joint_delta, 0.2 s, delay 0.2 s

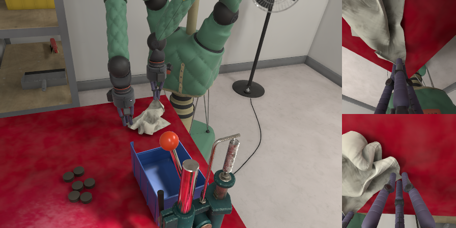R joints -11 58 10 78 -23 40 138, 590 -9 733, -2 9 -100, 95 -32 -5, 16. L joints -21 23 42 99 -54 31 85, 417 32 768, 8 7 -99, 26 -96 -5, 4. Torso joints 155. Camera 1326 480 1442, -74 -30 -60, -42 90 7

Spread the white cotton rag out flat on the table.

R501503502499502496501489 L500500500500500500499502
